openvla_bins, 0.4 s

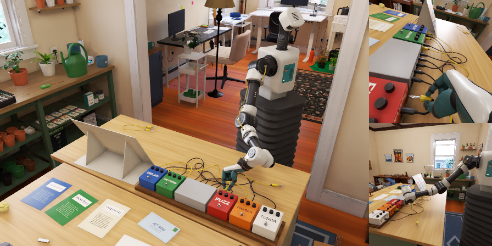R 205 310 1525, -21 96 16, -73 -26 64, 1, tips 14 34 124, 18 55 126, 6 45 62, -10 42 56, -22 42 51. Base. Camera 1051, 0 -88 -48

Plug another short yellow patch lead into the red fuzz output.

126 130 125 128 128 128 0 128 128 128 128 128 128 128 128 128 128 128 128 128 128 128 128 128 128
